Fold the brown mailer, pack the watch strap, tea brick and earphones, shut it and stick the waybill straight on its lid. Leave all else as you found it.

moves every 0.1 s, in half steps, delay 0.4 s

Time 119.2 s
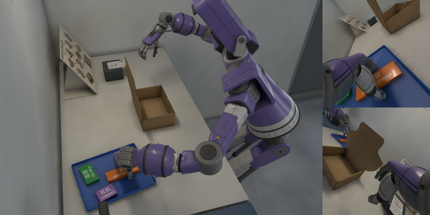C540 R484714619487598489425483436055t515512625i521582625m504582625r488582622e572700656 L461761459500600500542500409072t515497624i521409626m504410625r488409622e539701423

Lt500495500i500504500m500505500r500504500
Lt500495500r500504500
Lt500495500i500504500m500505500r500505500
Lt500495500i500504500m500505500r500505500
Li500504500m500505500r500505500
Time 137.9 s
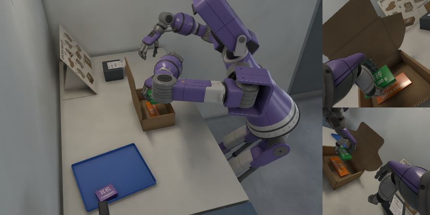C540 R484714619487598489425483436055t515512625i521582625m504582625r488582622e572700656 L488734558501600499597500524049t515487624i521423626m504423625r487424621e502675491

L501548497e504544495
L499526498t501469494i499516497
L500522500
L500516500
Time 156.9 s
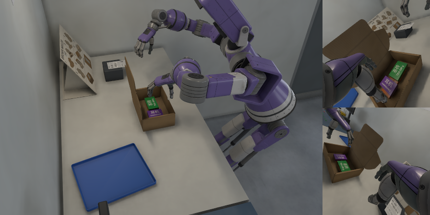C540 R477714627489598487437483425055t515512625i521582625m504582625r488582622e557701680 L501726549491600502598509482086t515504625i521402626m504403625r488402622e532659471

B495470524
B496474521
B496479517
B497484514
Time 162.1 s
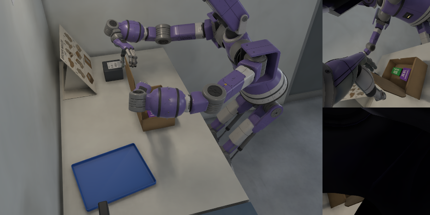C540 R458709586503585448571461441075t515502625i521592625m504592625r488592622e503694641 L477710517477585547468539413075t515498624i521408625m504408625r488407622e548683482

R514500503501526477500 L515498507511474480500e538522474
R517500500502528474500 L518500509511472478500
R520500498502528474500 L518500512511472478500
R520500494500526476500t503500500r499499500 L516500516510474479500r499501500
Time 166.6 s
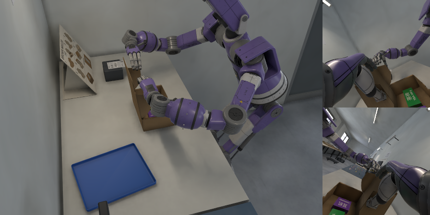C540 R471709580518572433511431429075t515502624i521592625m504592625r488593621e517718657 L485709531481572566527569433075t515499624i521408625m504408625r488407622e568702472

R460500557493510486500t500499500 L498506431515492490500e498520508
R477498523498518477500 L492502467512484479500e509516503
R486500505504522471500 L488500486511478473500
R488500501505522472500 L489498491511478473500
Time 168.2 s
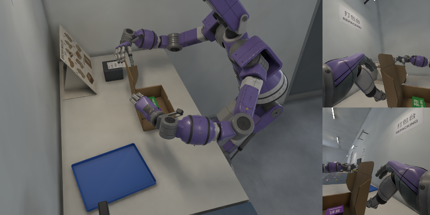C540 R456710596522558422452436440076t515501625i521592625m504592625r488593621e522718668 L480710509479558579572563473075t515498624i521408625m504408625r488407622e578709470

R499508474506516477500 L487506524508482477500
R500504476504514481500 L488506521506484481500
R500502486501510487500 L492504513505490489500
L498502504
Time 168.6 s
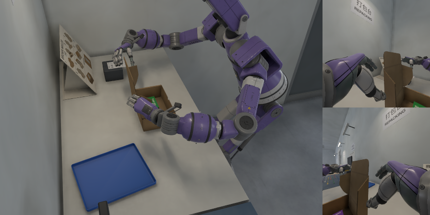C540 R455711592522557421434449445076t515501625i521592625m504592625r488593621e524718670 L477711512479557580585551487075t515498624i521408625m504408625r488407622e580707469

R500500500
hold
R502500496502500499500 L501500504499500496500
R512502482506506491500 L501504519499492488500
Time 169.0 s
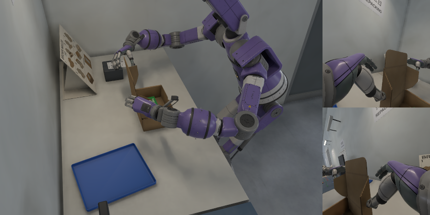C540 R454712588522555420424459450076t515501625i521592625m504592625r488593621e524718671 L475712515477556580591542497075t515498624i521408625m504408625r488407622e580705468

R519504467509512482500 L503506532501484480500
R522506465512518475500 L503508537506480474500
R519510467511520470500t501501500 L501508536508478470500e498448487
R512512472510522469500 L496510532510478469500e489448491
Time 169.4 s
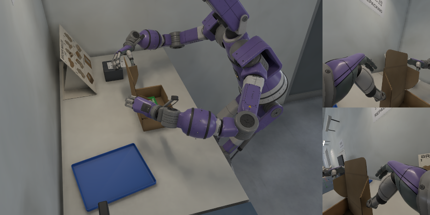C540 R455712587522556420423460450076t515501625i521592625m504592625r488593621e524717672 L475713516478556580592540497075t515498624i521408625m504408625r488407622e580704467

R508514473508522470500 L492510527508478470500t502500500
R503514473508524470500 L489512522510476469500
R500512478507522471500t502501500e485480493 L488512518509478472500t503500501
R498506487505514482500 L492508510505486482500
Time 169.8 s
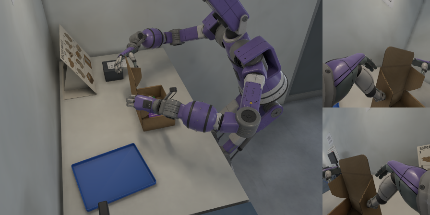C540 R458714581523558422413476457076t514501624i521592625m504592625r488593621e524714674 L475714522478558579597524509075t514499624i521408625m504408625r488407622e580697465

R499502496503506493500 L495502503502494492500t503499501
Rt503500500
Lt503499500
hold
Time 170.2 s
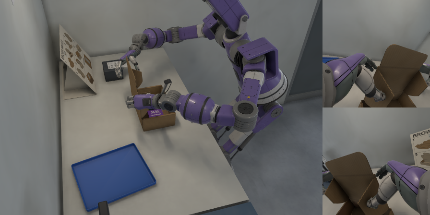C540 R459717576523557421405497470075t514502624i521592625m504592625r488593621e522710674 L474716527478557579597503525075t514499624i521408625m504408625r488407622e577690465

R501500497t501501500i500496500m500496500r500496500 L501502502t502499500i500504500m500503500r500503500
R504500495t500501500i500490500m500491500r500491500 L502502506t500494500i500509500m500509500r500509500
R509500492500502500500i500487500m500488500r500488500 L501502512500500500500t500489500i500512500m500512500r500512500
R512500489i500488500m500488500r500488500 L500502514t500502500i500512500m500512500r500512500
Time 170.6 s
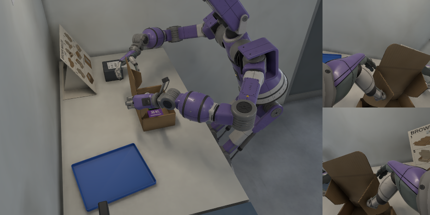C540 R459717576523557421404500472075t515502624i521592625m504592625r488593621e521709674 L473717527478558579596500527075t515498625i521408625m504408625r488407622e576689465

R510500490t501508500i500499500m500501500r500496500 L501502512t501497500i500501500m500499500r500504500
Rt501509501 Lt501497500i500498500
R502502496t502513500i500499500m500501500r499500500 Lt501490500i500501500m500499500r499500500
Rr500496500 L501500502r500503500
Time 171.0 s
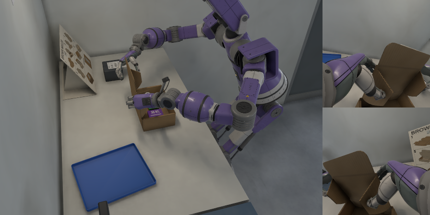C540 R460717575522557421404500473064t514503624i521581625m504582625r488583621e521709674 L473717529478558579596500527059t514492625i521418625m504418625r488417622e575690466

Ri500496500 Lt501494500i500505500m500504500r500505500
Rt500506500i500496500m500496500r500494500 Lt501494499i500505499m500505499r500506500
Rt500506500i500496500m500496500r500495500 Lt501494499i500505499m500505499r500506500
Rt500506500i500496500m500496500r500496500 Li500504500m500505500r500505500
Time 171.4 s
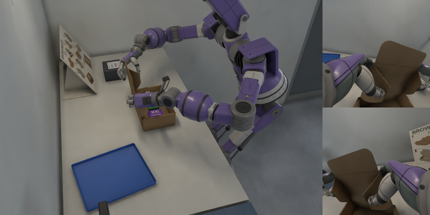C540 R461717574522557421404500473057t514510625i521580625m504583625r488580621e521709674 L473717530478558579596500527057t515490625i521419625m504416625r488420622e575690466

Rt500506499i500496499m500496499r500496500 Lt500495500i500504500
Rt500506499i500495499r500497500 Lt500494500i500505500m500503500r500502500
Rt500506499m500497499r500497500 Lt500491499i500506499m500504499r500503500
Rt501506499i500495500m500497500 Lt501490498i500507499m500504499r500503500
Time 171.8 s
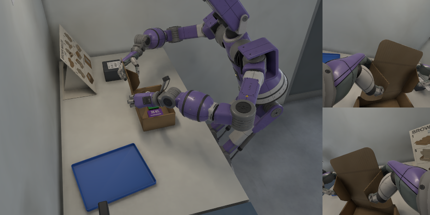C540 R461717573522557421404500473044t515517624i521575625m504577625r488573621e521710674 L474717530478558579596500527044t515483624i521425625m504423624r488427622e575690466

Rt501507499i500495499r500498500 Lt501490498i500508499m500504500r500503500
Rt501508499i500495499m500498500 Lt501492499i500508499m500503500r500503500
Rt501505500i500497500r500498500 Lt501496500i500506499r500503500
Rt500502500 Lt501499501i500504500r500503500
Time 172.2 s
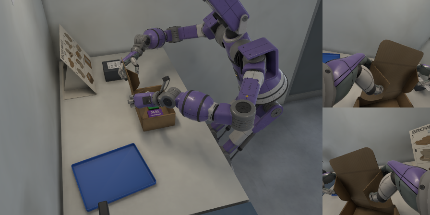C540 R461717573522557421404500473038t515520624i521572625m504573624r488569621e521710674 L474717530478558579596500527037t515480624i521428625m504428624r488430622e575690466

Rt500500501r500498500 Lt500501501i500502500m500500501
Ri500499500m500499501 Lt500501500r500501500
R501500497t501512498i500493499m500496500 L498502504t501492498i499507498m500502500r500502499
R500502493t501508498i500496499m500498500 L495502511500502500500t502482495i499511497m500505498r500503499
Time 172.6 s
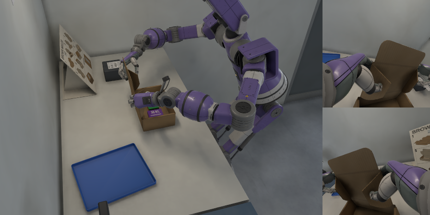C540 R461717573522557421404500473032t515523624i521570625m504571624r488567621e521710674 L474717530478558579596500527029t515475623i521431625m504431624r488433622e575690466

R502502489i500495500m500497500r500497500 L492502513t502482495i499511497m500505498
R501502487t500505499i500495499m500497500 L492502513t502483496i500512498m500506499
R501500487t500505499i500495499r500497500 L494502512i500512497m500505499r500502500
R498502490t501506500i500495499m500497500r500498500 L494500509t501490498i500511497m500505500
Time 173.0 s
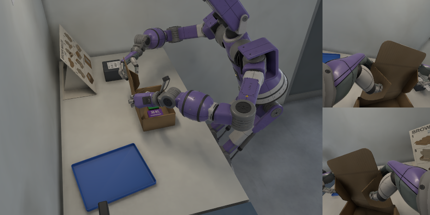C540 R461717573522557421404500473029t515525624i521567625m504569625r488566621e521710674 L473717530478558579596500527028t515475624i521433625m504432625r488435621e575690466

R497502492t501508499m500498500r500498500 L496500508t501490497i500511496m500505499r500502500
Rt502508498i500496499m500497499r500498500 Lt501488496i500512496m500505499r500502500
Rt502509498i500495499m500496499r500497500 Lt502487495i500513496m500505499r500502499
Rt502508498i500494499m500496499 Lt502485494i499514495m500505499r500502499
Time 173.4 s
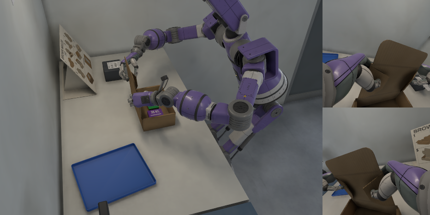C540 R461717571522557421404500473020t514529623i521562624m504566625r488563621e520710672 L472718532478558579596500527006t516461621i520442623m504439623r488438621e573690467

Rt501508498i500494499r500498500 Lt502483493i499516494m500506498r500502500
Rt501508498i500493499m500497500r500498500 Lt502481492i499516494m500506498r500501500
Rt501509497i499493498m500497500r500498500 Lt502479492i499517494m500506498r500501500
Rt501504499i500497499m500499500r500499500 Lt502477491i499518493m500507498r500502500
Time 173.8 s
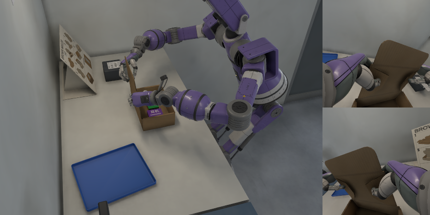C540 R461717570522557421404500473011t515535622i521559624m504563624r488561621e520710672 L471718533478558579596500527003t516461621i521443624m504442623r488440621e572691467

Rt501500500i500501500m500502500r500501500 Lt503476489i499519492m501508497
Rt500499500i500502500m500503500r500503500 Lt503474488i498521491m501510496
Rt501498500i500503500m500504500r500504500 Lt501472486i493521490r500502499
Rt501498500i500503500m500504500r500504500
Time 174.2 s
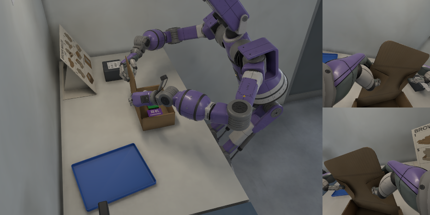C540 R461717570522557421404500473006t515537622i521557624m504559624r488558621e520710672 L472717533478558579596500527002t515461622i521444624m504444623r488442620e572690467

Rt501497500i500504500m500504500r500504500 Lt503470485i497522489m500510495r500503499
Rt501488501i500512501m500510501r500513500
Rt501479501i500518501m500515501r500514500 Lt503469484i497523488m500511494
Rt501471500i500521501m500519501r500518500 Lt503468483i497524488m501512494
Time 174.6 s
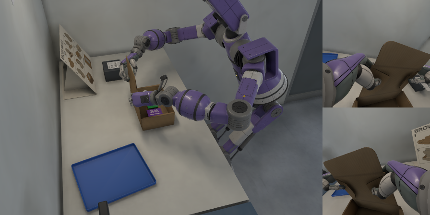C540 R461717570522557421404500473012t514534623i521559624m504562624r488561621e520710672 L471717533478558579596500527002t516462623i522445625m504445624r488444620e572690467

Rt501472499i500517501m500516501r500515500
Rt501478498i500510500r500512500 Lt504466482i498525487m502512493r501503499
Rt502487498m500505500
Rt502495499
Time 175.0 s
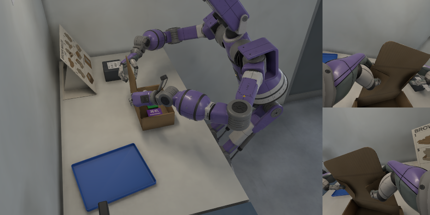C540 R461717570522557421404500473034t515522624i521570625m504571624r488572622e520710672 L471717533478557579596500527002t516462623i522445625m503445624r487444620e572691467

Rt502502500i500501500
R500498507t501506501
R500498517t499509501
R498498526t498510501
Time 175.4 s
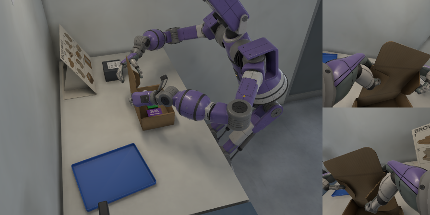C540 R461717570522557421404500473082t516491622i521587625m504588625r488588622e520710671 L471717533478557579596500526001t516462623i521445625m505445624r488445620e572691467

R498500528t497510501 Lt502470484i498523488r500501500
R493498549t497508501 Lt501475488i498520490m500509495
R484496579t497507500 Lt501471486i498522489m500510495
R480476577508500502500t498506500 Lt502468483i498525487m500511494r500502499
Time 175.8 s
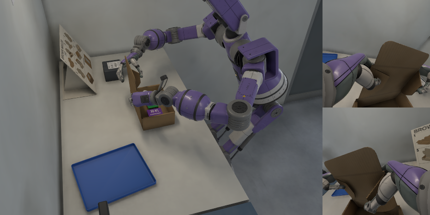C540 R461717572522557421404500473078t518495623i521588625m504588625r488588622e521710673 L471717533478557579596500526001t516461623i521445625m505445624r488445620e572691467

R485446545522500507500t498505500 Lt502466481i497526486
R491426511533500509500t500504500 Lr500502499
R493422500537500511500t500503501 Lt502469484i498523488r500501500
R496426488537500511500t501500501 Lt500477490i498519491m499508496r500500501
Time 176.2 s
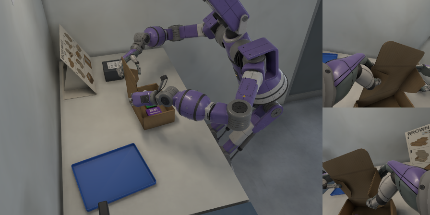C540 R460717581522558421404500473070t515503624i521588626m504588625r488588622e524708678 L472717533478557579596500527002t517462623i522445625m505446623r488446620e572691467

R502434472537500511500t501497501
R513452449536500509500e453444443 Lt500475488i497520490m499509495r500501500
R522474436536500509500 Lt500470485i495522489m500509495r500502499
R528488425537500511500 Lt501466482i495523487m500510494r500503499
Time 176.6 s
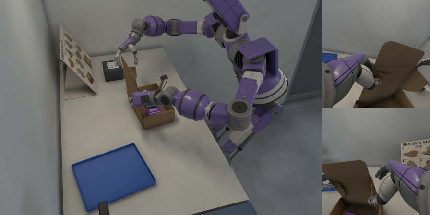C540 R457703588518575436404500473064t514509624i521588626m504588625r488588622e517696676 L471717533478557579596500527001t517462623i522445625m506446623r488447620e572691467

R529494419537500511500 Lt501465481i496525487m500511494
R529496416533500509500 Lt501469484i497523488m500510494
R530496413528500509500 Lt500475488i498519491m501508495
R530498413519500506500 Lt501471486i499521489m502510494
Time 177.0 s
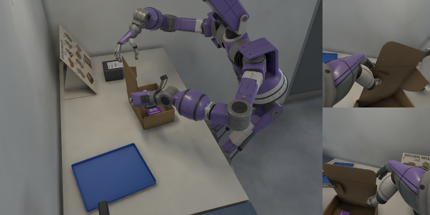C540 R460695578512590457404500474067t515506625i521588626m504588625r488588622e508686663 L472718533478558579596500527002t517463623i523445625m505447623r488447620e572691467

R535500407e489476418 Lt502467483i497524488m502511494
R552502435501500504500 Lt502465481i496524487r500503499
R574504480497500509500 Lt502463480i498526486m502513493
R578510514496500512500
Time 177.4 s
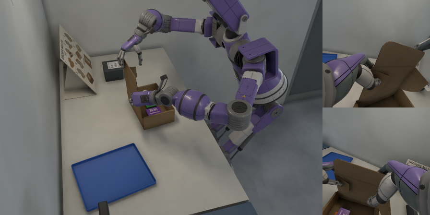C540 R466694562506597478404500474067t515506625i521588626m504588625r488588622e502680644 L471717533478557579596500526002t516463623i523446625m503447623r488448620e572691467

R564516519495498513500 Li498524487
R548526513496498512500i500498500m500497500r500497500 Lt505461480i498521489r501505498
R538536510496498512500m500496500
R530546508496500512500i500495500m500495500r500496500 Lt507459479i499517491m504514492r502507497
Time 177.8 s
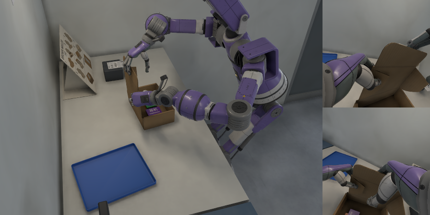C540 R475695552502598479403497474068t515506625i521588625m504590625r488591621e502678638 L472717533479557579596500526001t516464624i521447625m503447623r487448620e572690467

R521554505498500511500
R512546504499500506500i499494501m499494501 Lt510457478i499513493r502509496
Re502508506
Ri499493501m499494501 Lt512456477i500510494
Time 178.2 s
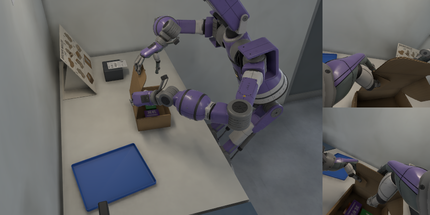C540 R485698554492597476405485474071t515506625i521591625m504591625r488590621e503682643 L472718534479558579597500526002t511467624i521452623m501447624r487445622e572690467

Ri499492500m499493500
Ri499491500m500492500 Lt513456477i500509495r501511495
R497502495505504497500
R488484489508514497500i499491500m500492500
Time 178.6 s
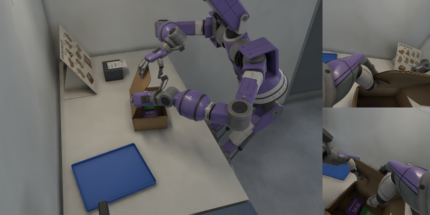C540 R488704555484595473406477475071t515506625i521591625m504591626r488589621e503686646 L472718534479558579597500526002t509468624i520455622m503447624r488442622e572691467

R480466482510520498500i500491500r499498501 Lt514456477i501509496
R480456478512522499500m500494499r500500501 Lt515455476
R474458479508516497500r500502500 L493498497502500499500
R465468485504508492500 L486502497502502499500i494513493
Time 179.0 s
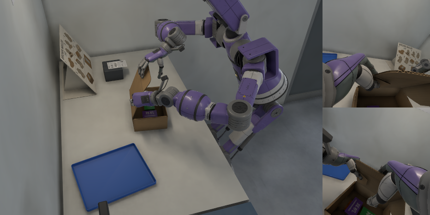C540 R487704555484595474406477475069t515506625i521590625m504589626r488588621e503685645 L472718534479558579597500526003t509468624i519454622m503447624r488442622e572691467

R454478490502502489500i500499500m500499500 L479502498501506497500i493514491m502514491
R451482493502500489500m500501500 L476500497499506498500
R447486493502500489500i500501500e500486490 L473500497499506498500
R445490494502500489500i500502500m500502500e501484494 L474498498499506498500t510458477m499513492
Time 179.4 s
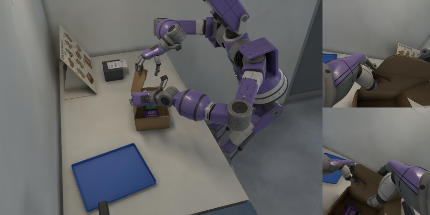C540 R482696551483597483403481487063t515506625i521583625m504584625r487588622e502678633 L471718533479557579597501525001t513467624i526453623m503447624r488444622e571691467

R446492496502500489500i500503500m500503500 L474498498500508500500
R446492496501500487500i500503500m500503500 L474498498500508500500i497520490m498512493
R446494496501500487500i500503500 L472500498500506500500
R444496497500500490500 L473500497498506501500e476500514
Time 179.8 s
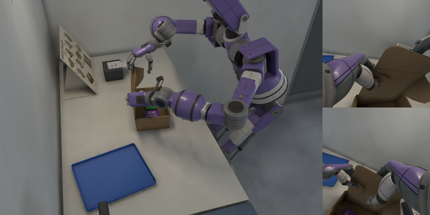C540 R472693549491598485401489487063t515506625i521584625m504584625r487589622e502675631 L467717532483557580598500520001t515465624i523449624m507448623r488446621e567692470

R460498499500500493500 L482502498498504501500
R481500501 L490500500t509461478m499513492r500505497
L497500499
R500500500
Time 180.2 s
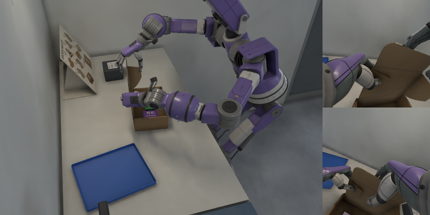C540 R462691549500599486401498487067t515506625i521587625m504587625r487589622e502673627 L461717532488557581599500515001t515464624i520447625m506447624r488447620e562694473

Lm503514491
hold
hold
hold
